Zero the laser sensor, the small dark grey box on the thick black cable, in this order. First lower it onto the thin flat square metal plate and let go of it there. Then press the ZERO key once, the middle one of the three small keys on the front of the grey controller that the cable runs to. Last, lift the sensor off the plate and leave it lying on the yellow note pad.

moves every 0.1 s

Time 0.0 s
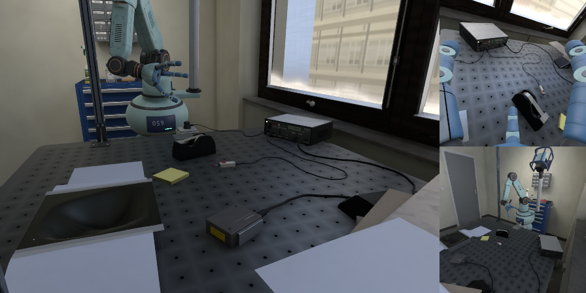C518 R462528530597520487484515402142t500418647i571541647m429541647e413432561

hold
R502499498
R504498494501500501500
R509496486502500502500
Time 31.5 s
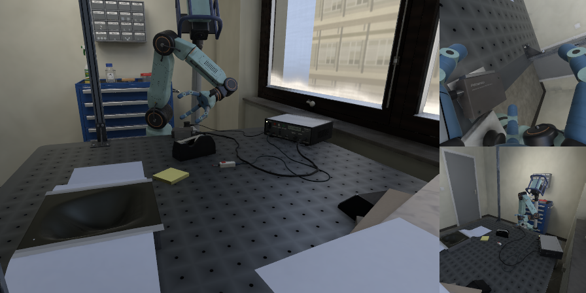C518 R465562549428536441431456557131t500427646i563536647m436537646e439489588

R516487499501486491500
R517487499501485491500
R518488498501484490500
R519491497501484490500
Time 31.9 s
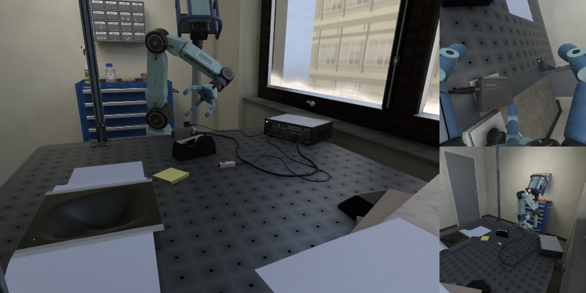C518 R473557548449546428415466539131t500427646i563536647m436537646e428487589

R520493496501484491500
R522496495501483491500
R522498495501483490500
R522498495501483490500
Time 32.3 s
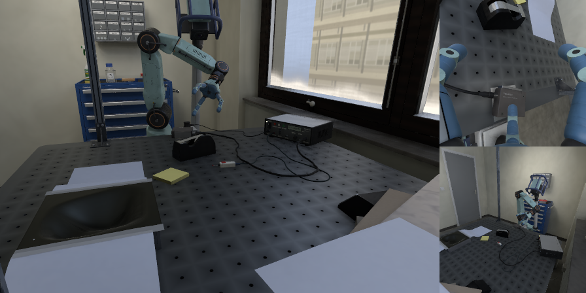C518 R483555546474553419404478516131t500427646i563536647m436537646e420487589

R522499495500483491500
R522499494500483491500
R522499494500483490500
R522499494500483490500
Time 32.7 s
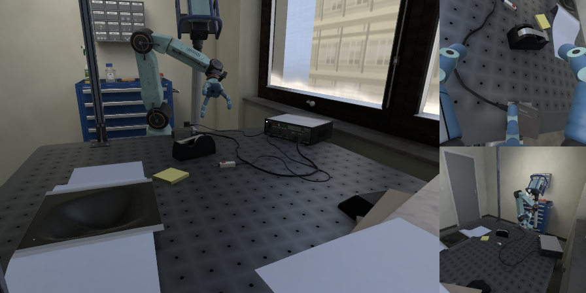C518 R494555544502555416401491491131t500427646i563536647m436537646e412487590

R522499494500483490500
R523499494499483491500
R523499494499483491500
R523499494499482491500
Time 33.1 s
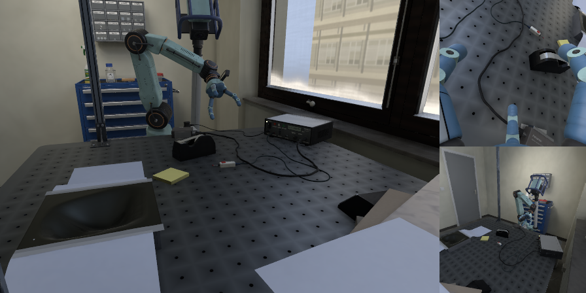C518 R505554542529553420406503467131t500427646i563536647m436537646e406488592

R524498494499482491500
R525498494500482492500
R526498494501481493500
R526498493502481494500
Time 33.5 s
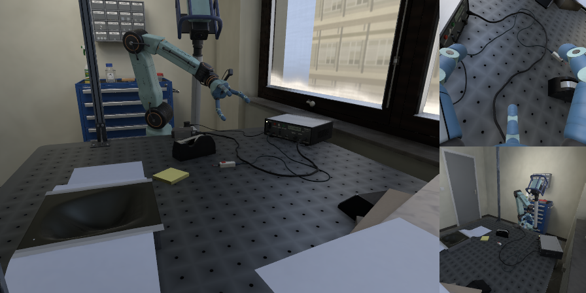C518 R515554540552548430416513447131t500427646i563536647m436537646e404487596

R527498493502482495500
R528498493503481497500
R529498493504481499500
R528498493505481500500
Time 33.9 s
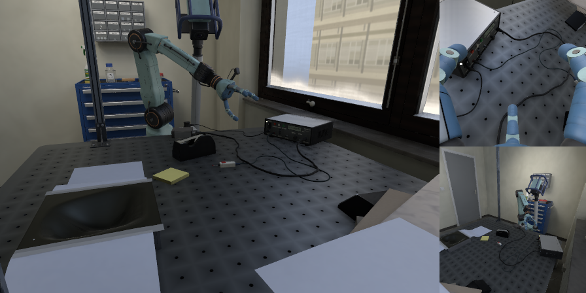C518 R529553538573548452438520424131t500427646i563536647m436537646e410486598

R530498492506482502500
R531497492506482503500
R532496492506482504500
R532496491506482505500
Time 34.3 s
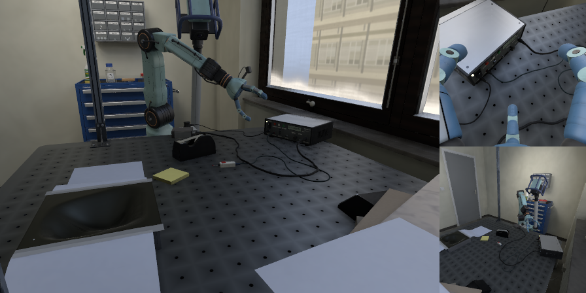C518 R541553536580554474456524414131t500427646i563536647m436537646e423487593

R533497491506483505500
R533499493505483506500
R531502495505483506500
R529505499505483506500
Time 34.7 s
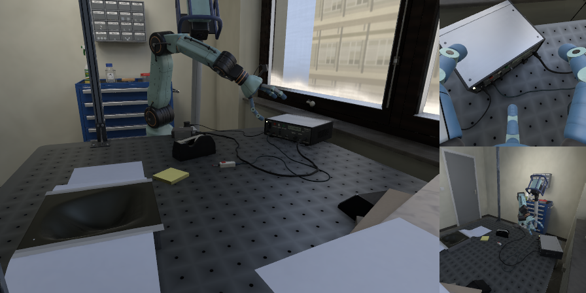C518 R555552533578563500477529407131t500427646i563536647m436537646e440492581

R527508503504484506500
R524511508504486506500
R520513512504489505500
R516513512503492503500
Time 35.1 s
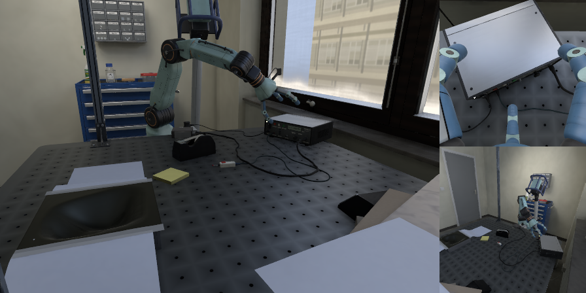C518 R566556536569569521495533406131t500427646i563536647m436537646e454500573

R513510511502494502500
R509507508
R505505505500499500500
hold
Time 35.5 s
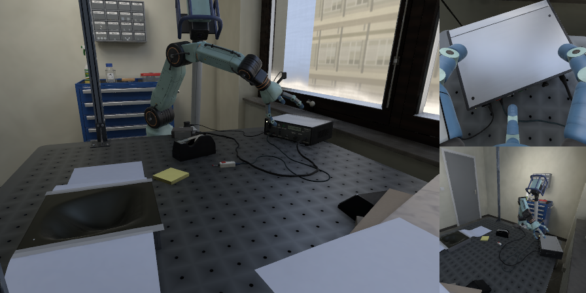C518 R571561541565571527500536407131t500427646i563536647m436537646e458502571

hold
R501500500
hold
hold
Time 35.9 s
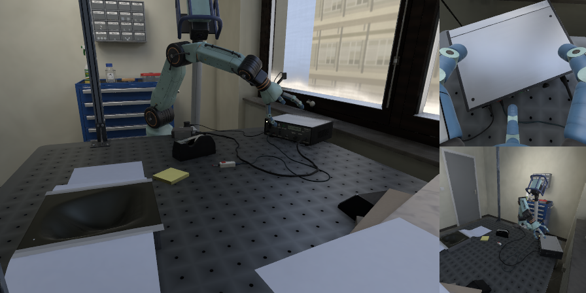C518 R571561541565571527500535407131t500427646i563536647m436537646e458502571

R501500501
R504501502
R507503504
R508503505500501500500
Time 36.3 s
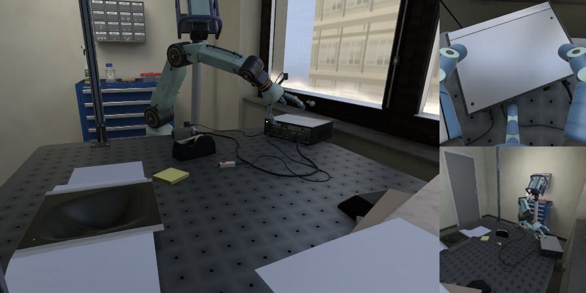C518 R573562542565571527500535407131t500427646i563536647m436537646e459503571

R507502506
R506501505
R506500505
R506500505m501499501
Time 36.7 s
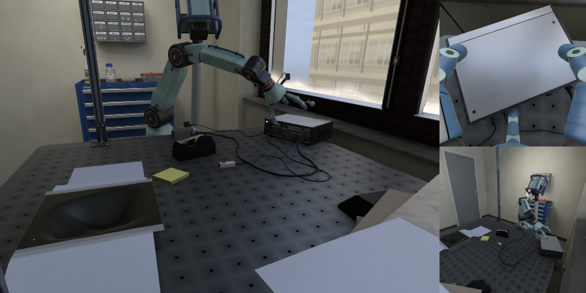C518 R575562544565571526499535406133t500427646i563536647m433540645e460503572

Rm503497502
R503501502m505495503
R501502501m506493503
R499502499m507492503
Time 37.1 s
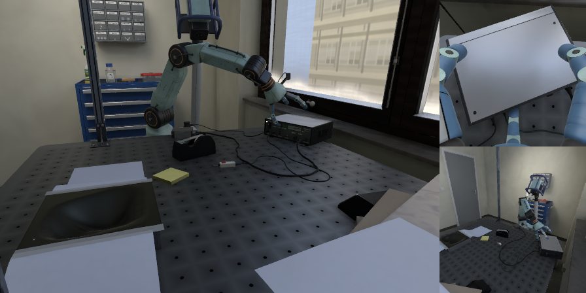C518 R575561544565571526499535406134t500427646i563536647m433541645e461503572

R495501495m508492503
R492501492m507492503
R492500492m506494502
R494500494m503497501
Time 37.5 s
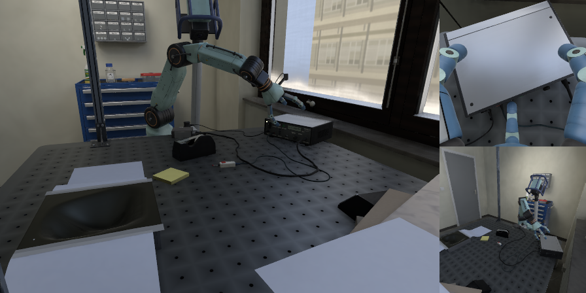C518 R572562541566571526500535406127t500427646i563536647m440532648e459503571

Rm498502499
Rm496504499
hold
Rm498502499
R499500500m499501499
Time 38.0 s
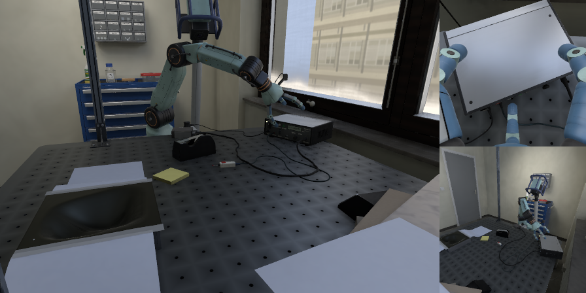C518 R572562541566571527500536407130t500427646i563536647m437536647e459503571

R496499498
R492497495m499501500
R484495494499501502500
R475494495499503504500
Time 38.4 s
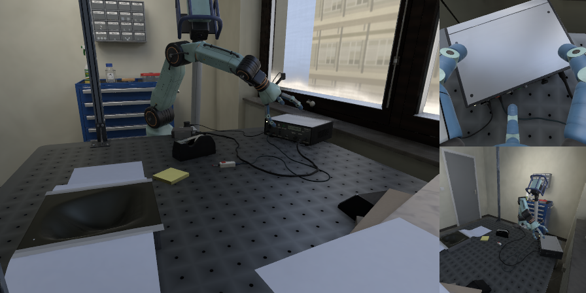C518 R568561539565571526499535406131t500427646i563536647m436537647e456501572

R465493498499506507500
R459494502499508509500
R453496506499510511500
R450498509498511513500
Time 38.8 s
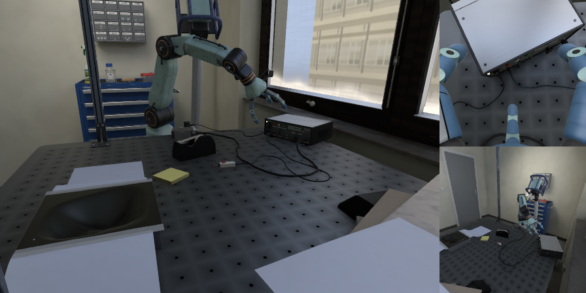C518 R551559539559579517484532407131t500427646i563536647m436537647e444494578

R449499510497511513500
R449500510497512512500
R449500511497513511500
R449500511496513511500
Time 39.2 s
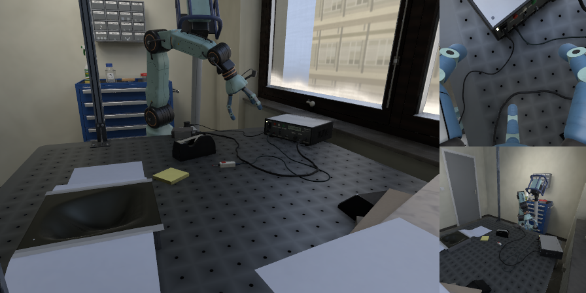C518 R531559543549587506465525410131t500427646i563536647m436537647e428488589

R450500511496512510500
R450500510496512510500
R449500510495513509500
R449500511495513509500
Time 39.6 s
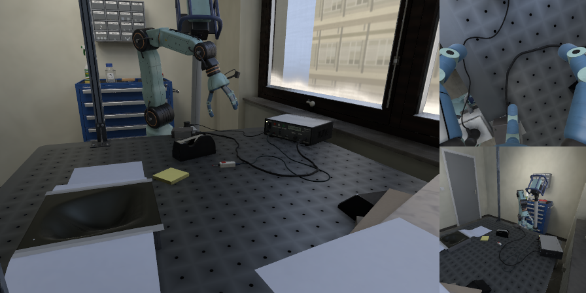C518 R506559547535593490444512418131t500427646i563536647m436537647e412486600

R449500511495513508500
R449501510494513508500
R449502510493513508500
R450505510493514507500
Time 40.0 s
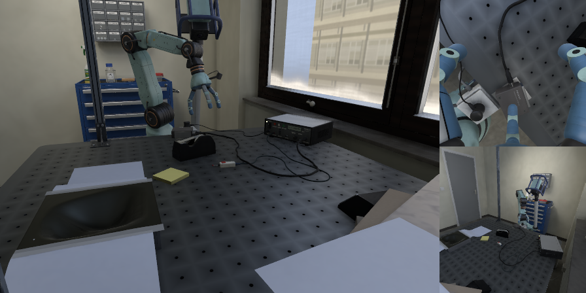C518 R484559551522594476429498429131t500427646i563536647m436537647e395488609

R453510509494513507500
R455515509494513508500
R463517507495511507500
R471517505496509506500
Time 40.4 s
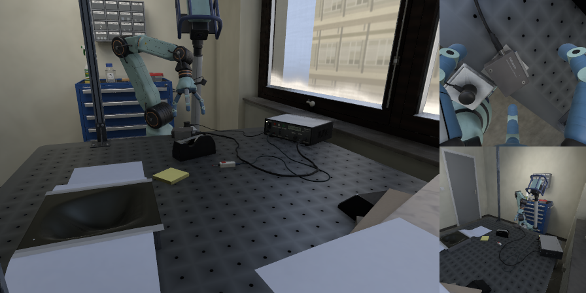C518 R466564554510593465419487443131t500427646i563536647m436537647e382493615

R480514503497507505500
R489509502498504503500
R495504501
hold
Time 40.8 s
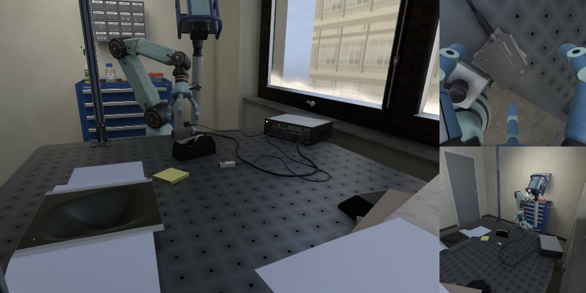C518 R458569555502592461416481450131t500427646i563536647m436537647e379494615

hold
hold
R500504499
R500508497
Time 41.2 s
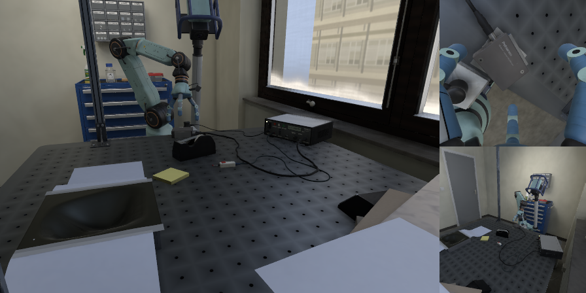C518 R458570554502592461416481450131t500427646i563536647m436537647e380494615

R501513494
R501518492
R500519492500501501500
R500518493
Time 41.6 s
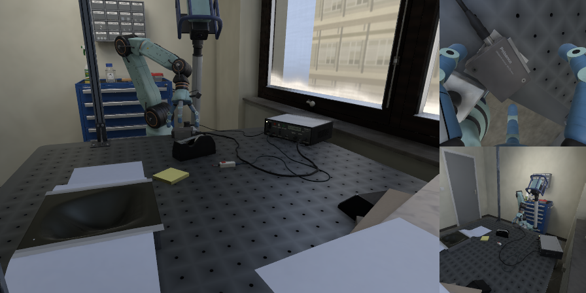C518 R458577551501592461415480451131t500427646i563536647m436537647e386491617

R500514495
R500511497
R500507498
R500505498
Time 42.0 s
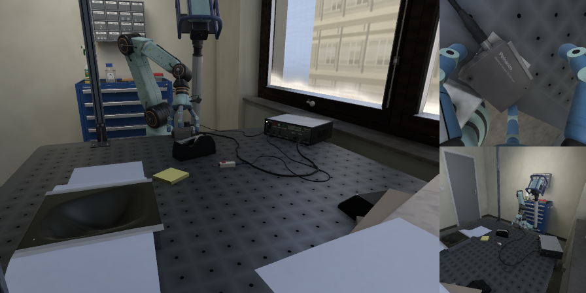C518 R459581550501592461415480451131t500427646i563536647m436537647e390490617

hold
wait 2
Rt500511501m510494501
hold
Rt500510501m509495501
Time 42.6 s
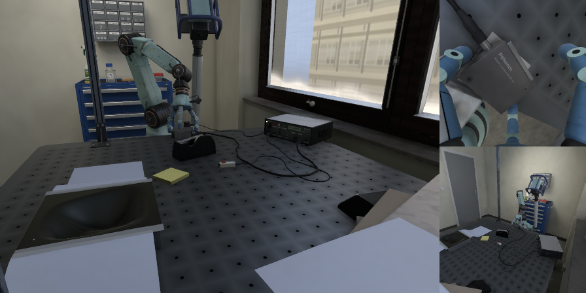C518 R458582550501592461415480451123t500433647i563536647m441534647e390490617

Rt500508499m508496499
Rt500507499m506497499
Rt500507499m506496499
Rt500509499m508494499
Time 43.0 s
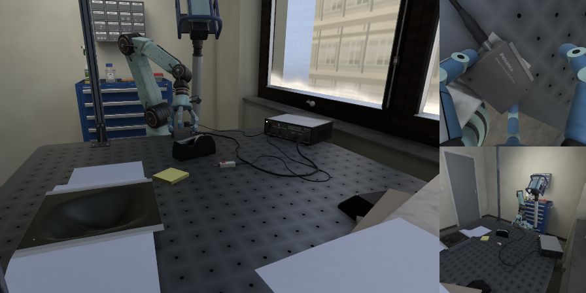C518 R459582550501592461415480451113t500441646i563536647m448531647e390490617

Rt500510498m510492499
Rt500511498m512489499
Rt500513499m514486500
Rt500515499m514483499
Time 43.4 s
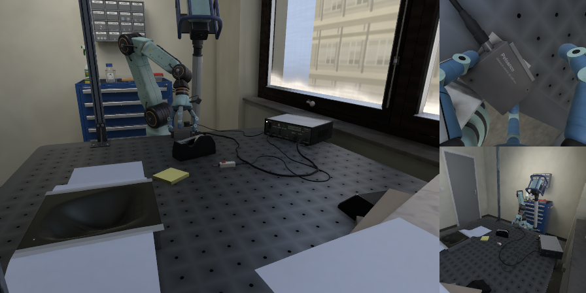C518 R458582550501592461415480451111t500443645i563536647m449532646e390490617

hold
hold
hold
R500499501
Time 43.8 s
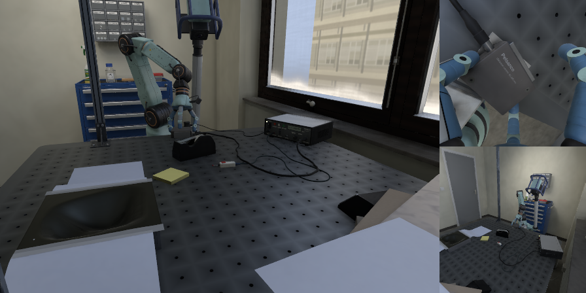C518 R458582550501592461415480451111t500443645i563536647m449532646e390490617

hold
hold
R500499500
hold
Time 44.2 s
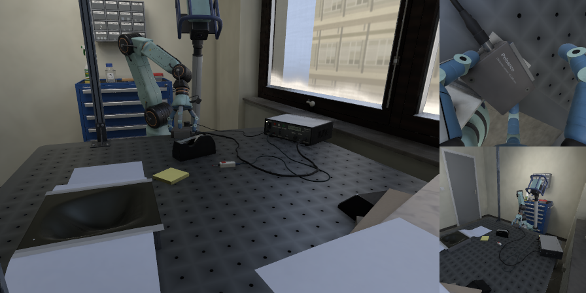C518 R458582550501592461415480451111t500443645i563536647m449532646e390490617

hold
R500497500
R500494499
R501488498
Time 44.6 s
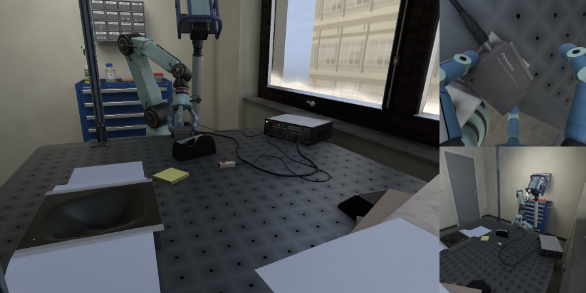C518 R458581550501592461415480451111t500443645i563536647m449532646e390490617

R501482495
R501473491499500500500
R501466487499501500500
R502460482500502500500
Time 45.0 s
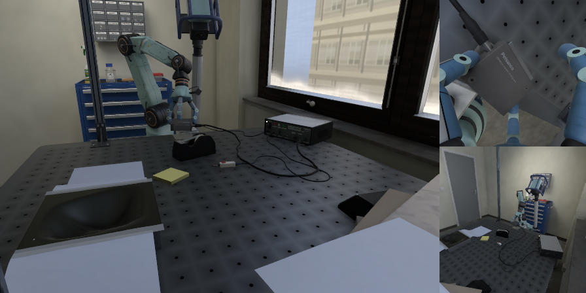C518 R459570546501592460415480452111t500443645i563536647m449532646e389490619

R502458476500502500500
R502458471
R501460467500501500500
R501463462500502500500
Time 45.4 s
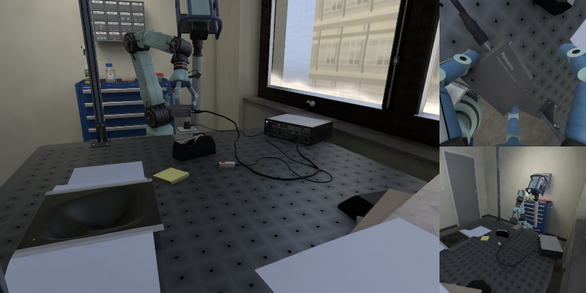C518 R460555536500592461414480453111t500443645i563536647m449532646e398488619

R502466459
R502470456499501500500
R502474454499501500500
R503480452499502500500
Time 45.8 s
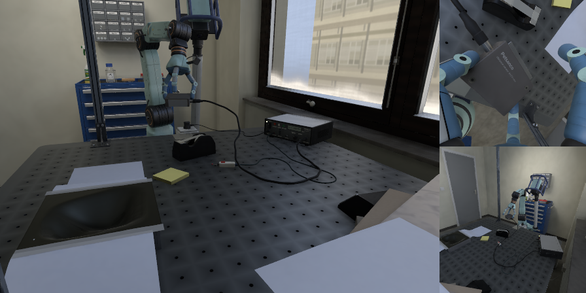C518 R461539515499592461413480455111t500443645i563536647m449532646e413485611

R503485451
R502490449499501500500
R502495447499501500500
R502500447499502499500
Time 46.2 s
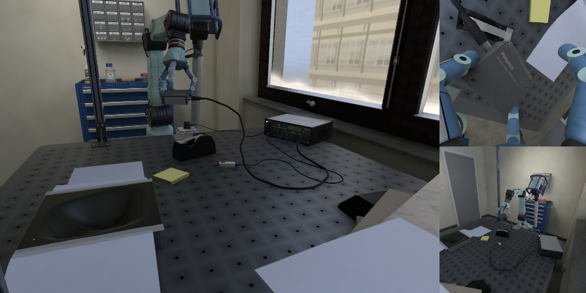C518 R462535493498592462412480457111t500443645i563536647m449532646e425486594

R503504448
R503508449499501500500
R503513449499501500500
R503518451
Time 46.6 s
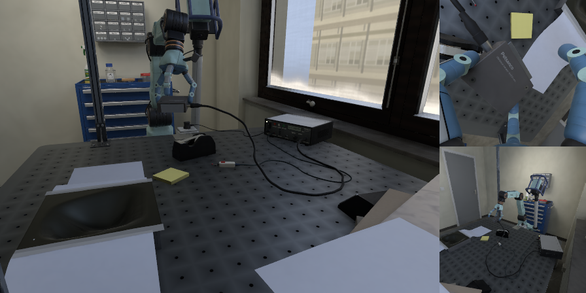C518 R464539470498592462411481459111t500443645i563536647m449532646e434493575

R503522453499501500500
R503525456499502500500
R503529459
R503532465
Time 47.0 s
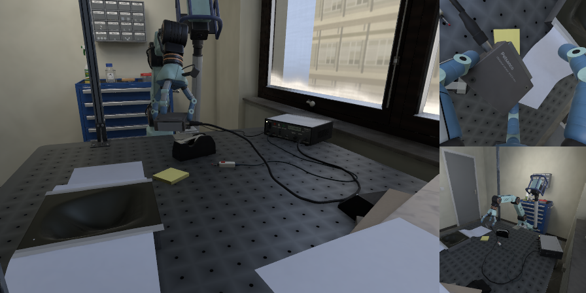C518 R465550451497592462410481461111t500443645i563536647m449532646e439505556

R503532470
R503532476
R502532481
R501530487
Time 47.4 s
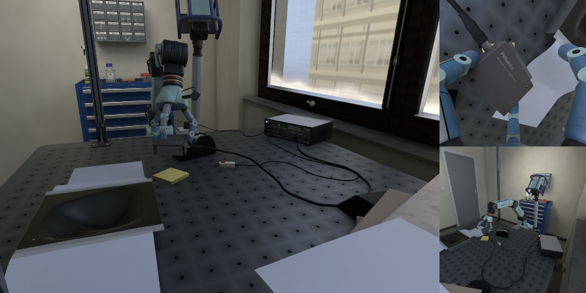C518 R466564440497592462410481461111t500443645i563536647m449532646e441513547

R500526490
R500520493
R501515496
R501510499
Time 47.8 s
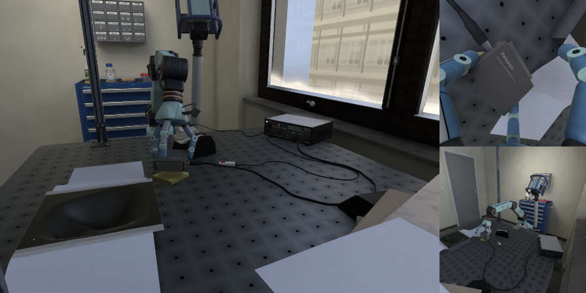C518 R466574436497592461410481461111t500443645i563536647m449532646e442517544

R500505500
R500501500500501499500
hold
hold
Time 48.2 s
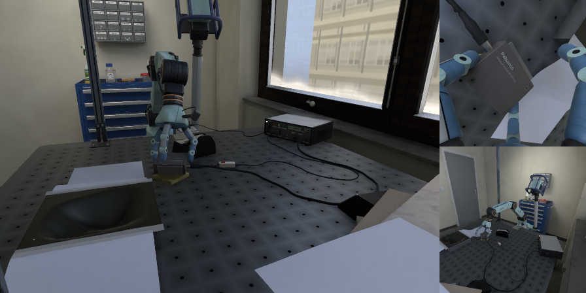C518 R466576436497592461410481461111t500443645i563536647m449532646e442517544

hold
R500500500
R500502500
R499503500500500501500
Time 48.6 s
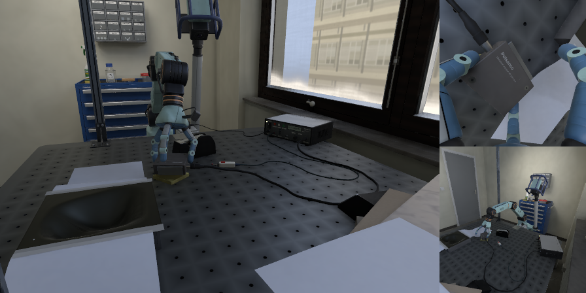C518 R466576436497592461410481461111t500443645i563536647m449532646e442517544

R499504501
R500504501
R499504500
R499504500
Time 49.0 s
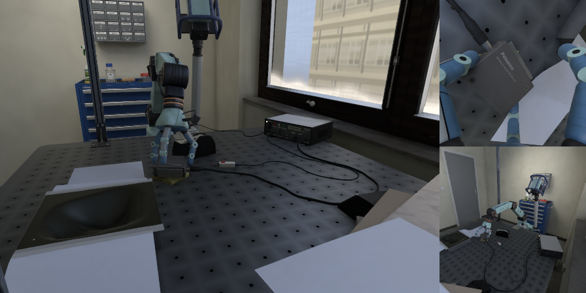C518 R466578436497592461410480461111t500443645i563536647m449532646e442517544

R500503500
R500502501
R500503501
R500503500
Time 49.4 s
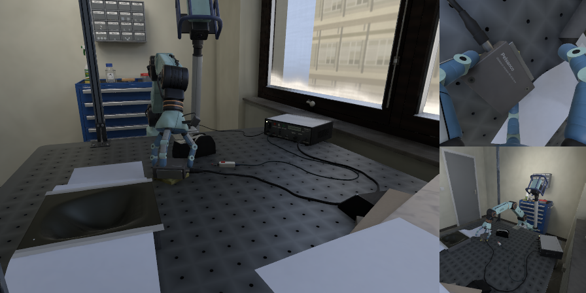C518 R466580436497592461410480461111t500443645i563536647m449532646e442517544

R500503500
R500503500
R500503500
R500504500
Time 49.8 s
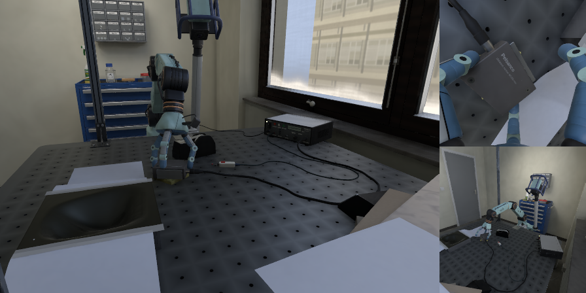C518 R466581436497592461410480461111t500443645i563536647m449532646e442517543

R500499500
hold
hold
hold
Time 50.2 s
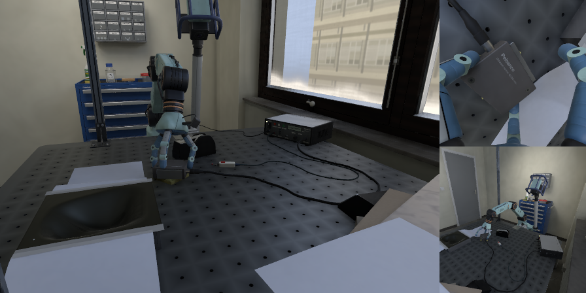C518 R466581436497592461410480461111t500443645i563536647m449532646e442517543

R500500500
hold
Rt500495501m494504500
Rt500492501m490506499
